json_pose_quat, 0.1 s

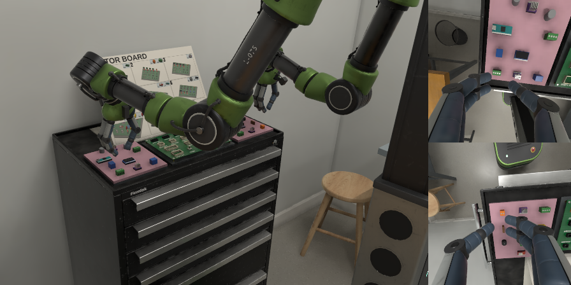R 500 -295 100, 0 1 -100, 11 99 1, 18, tips 0 -18 145, 12 17 147, -12 17 147. L 577 275 99, 3 1 -100, -9 -100 -1, 28, tips 0 23 145, 12 -22 147, -12 -22 147. Base. Camera -286 844 593, 61 -67 -43, -73 -68 3
{"right": {"position": [0.500, -0.295, 0.100], "rotation": [0.001, 0.055, 0.998, 0.006], "gripper": 0.018, "thumb": [0.000, -0.018, 0.145], "index": [0.012, 0.017, 0.147], "middle": [-0.012, 0.017, 0.147]}, "left": {"position": [0.577, 0.275, 0.099], "rotation": [0.006, -0.999, 0.046, -0.017], "gripper": 0.028, "thumb": [0.000, 0.023, 0.145], "index": [0.012, -0.022, 0.147], "middle": [-0.012, -0.022, 0.147]}, "base": [0.000, 0.000, 0.000]}

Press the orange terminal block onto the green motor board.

{"right": {"position": [0.499, -0.287, 0.067], "rotation": [0.001, 0.061, 0.998, 0.018], "thumb": [0.000, -0.018, 0.146]}, "left": {"position": [0.575, 0.282, 0.065], "rotation": [0.010, -0.998, 0.065, -0.003], "thumb": [0.000, 0.023, 0.146]}}
